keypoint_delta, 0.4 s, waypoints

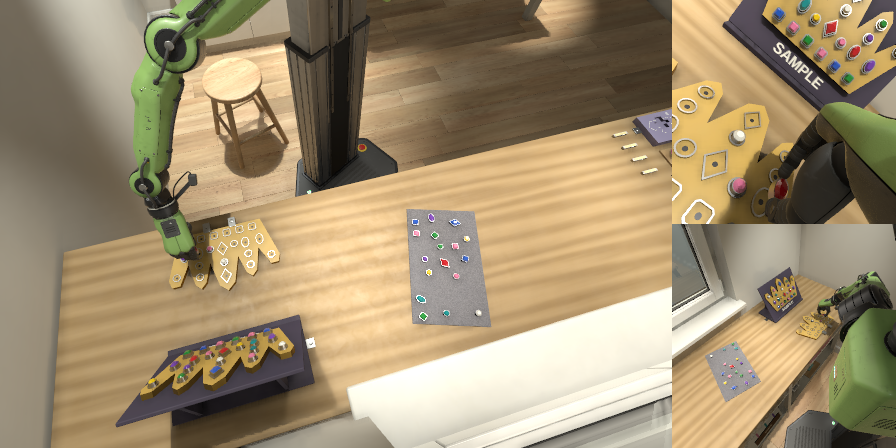R -372 826 305, -6 100 1, 34 3 -94, 12, tips 15 28 124, 15 65 125, 7 44 67, -10 41 59. Base. Camera 882, 0 91 42, 100 0 0

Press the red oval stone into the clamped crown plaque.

R497500502506501490498500512t500503499i500497499m500500500r500500500 B500500500
